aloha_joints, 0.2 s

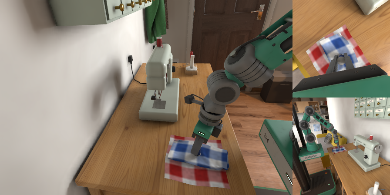R joints -5 -10 29 122 5 29 24, 419 3 31, 16 -6 -99, -38 -93 0, 24. Torso joints 429. Camera 487 441 511, 19 -83 -52, -98 -19 -6
[-0.083, -0.177, 0.514, 2.136, 0.087, 0.512, 0.423, 0.22, 0.429]

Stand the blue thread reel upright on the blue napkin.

[-0.082, -0.180, 0.517, 2.141, 0.087, 0.505, 0.423, 0.42, 0.429]
